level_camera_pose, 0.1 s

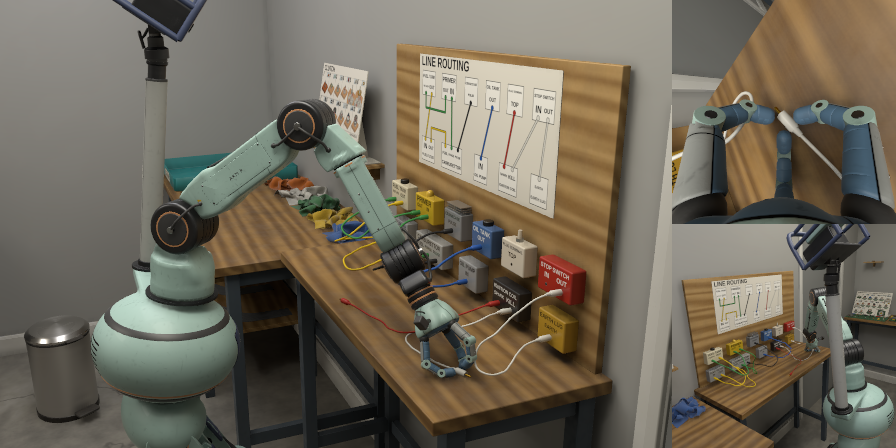R 234 703 1266, 43 75 -50, -50 66 57, 25, tips 0 -20 133, 17 10 132, -18 11 132. Base. Camera 714, -1 29 96, 100 2 0
R558676567543575450450566557025t500500500i500500500m500500500 B500500500

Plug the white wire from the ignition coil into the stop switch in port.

R558676566543575451451566557025m501500501
